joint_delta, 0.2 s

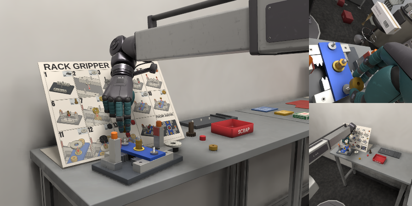R joints 3 86 312 27 -112 -132, 753 27 97, 1 0 -100, -68 73 0, 17, tips 15 32 121, 24 64 123, 7 65 123, -8 28 65, -17 31 56. Torso joints 713. Camera 165 490 280, 71 -69 -16, -70 -72 -1

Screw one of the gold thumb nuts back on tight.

R497492505494495478485t500516494i499494499m499490496r500500499l501500501
